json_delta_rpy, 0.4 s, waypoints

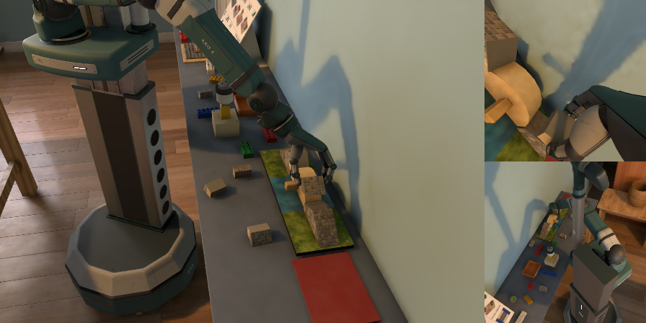R 188 757 916, 46 22 -86, -42 91 1, 44, tips 15 16 125, 20 75 125, 4 76 125. Base. Camera 954 834 1565, -74 -25 -62, -32 95 1

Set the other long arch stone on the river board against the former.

{"arm": {"position": {"x": -3.0, "y": 17.6, "z": -27.2}, "rotation": {"roll": 1.3, "pitch": -4.2, "yaw": 4.0}, "grip": 0.31, "thumb": {"thumb_x": 0.0, "thumb_y": 21.0, "thumb_z": -4.0}, "index": {"index_x": -0.3, "index_y": -13.4, "index_z": -2.8}, "middle": {"middle_x": 0.3, "middle_y": -7.4, "middle_z": -1.9}}}
